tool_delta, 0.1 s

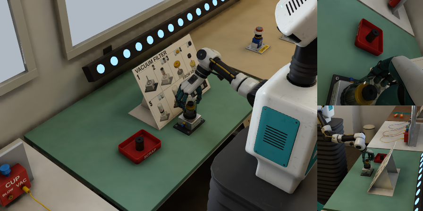R 138 1044 1328, 0 100 1, -86 1 -50, 62, tips 15 8 124, 21 85 126, 4 85 125, -13 85 121, -28 87 109. Base. Camera 1161, 0 62 78, 100 0 0

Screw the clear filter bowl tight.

R499500498499501468495t500502500i501500500m500499501r500495500l500495500 B500500500
